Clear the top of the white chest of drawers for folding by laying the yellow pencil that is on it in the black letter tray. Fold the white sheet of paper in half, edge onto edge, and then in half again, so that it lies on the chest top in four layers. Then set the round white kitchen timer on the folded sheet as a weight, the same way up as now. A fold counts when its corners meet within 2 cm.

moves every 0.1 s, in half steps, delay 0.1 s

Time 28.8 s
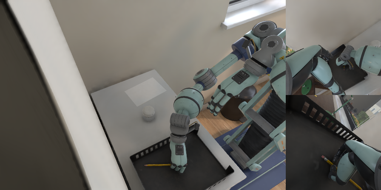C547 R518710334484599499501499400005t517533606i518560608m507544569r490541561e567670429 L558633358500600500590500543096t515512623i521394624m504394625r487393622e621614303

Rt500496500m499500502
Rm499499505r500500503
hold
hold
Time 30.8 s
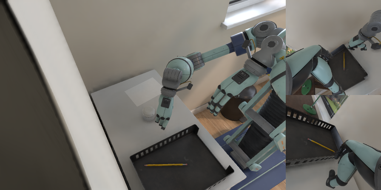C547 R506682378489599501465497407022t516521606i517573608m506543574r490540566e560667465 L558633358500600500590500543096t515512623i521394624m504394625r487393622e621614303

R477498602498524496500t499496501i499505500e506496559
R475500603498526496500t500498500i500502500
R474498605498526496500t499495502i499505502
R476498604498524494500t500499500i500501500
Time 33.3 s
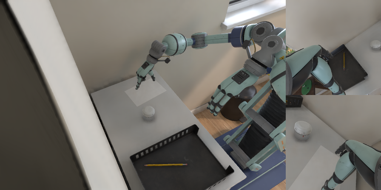C547 R488694449499600499415499448071t515488623i515604624m506543577r490540567e577666508 L558633358500600500590500543096t515512623i521394624m504394625r487393622e621614303

Ri505503499m498555544r497545553
Ri503504499m499553528r498561541
Rm500537507r499551517
Rm500516500r500526501
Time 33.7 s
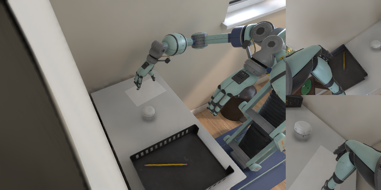C547 R488694449499600499415499448096t515488623i521603625m504595626r488587624e577666508 L558633358500600500590500543096t515512623i521394624m504394625r487393622e621614303

Rr500513497
hold
Rm500501500
Rr500501500
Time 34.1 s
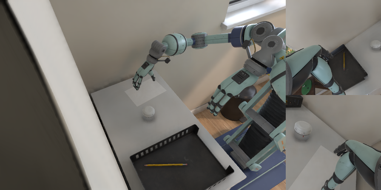C547 R488694449499600499415499448096t515488623i521606624m504606625r488607621e577666508 L558633358500600500590500543096t515512623i521394624m504394625r487393622e621614303

R503502503
R502520504
R497540503
R494550502
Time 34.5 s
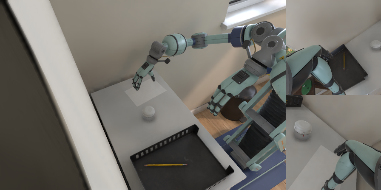C547 R488697449499600500415499448096t515488623i521606624m504606625r488607622e577667508 L558633358500600500590500543096t515512623i521394624m504394625r487393622e621614303

R495550504500498500500
R499538503
R503526501
R503512503
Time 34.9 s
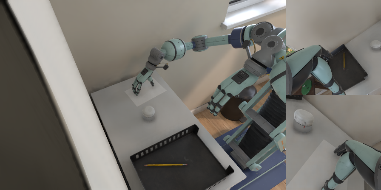C547 R486707449499600499415499447096t515488623i521606624m504606625r488607622e578670506 L558633358500600500590500543096t515512623i521394624m504394625r487393622e621614303

hold
R503500503
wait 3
R503502503t500501500i500499500m500498500r500499500
R501504502t500503501i500497501m500496500r500497500
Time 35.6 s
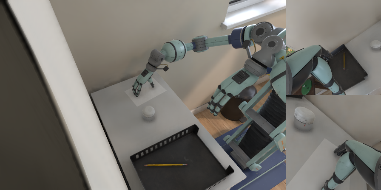C547 R486708449499600499415499447096t515488623i521606624m504606625r488607622e578671507 L558633358500600500590500543096t515512623i521394624m504394625r487393622e621614303

R501506502
R503508503m500496501
Rm500496501
Rt500505502i500499501m500498501r500497500
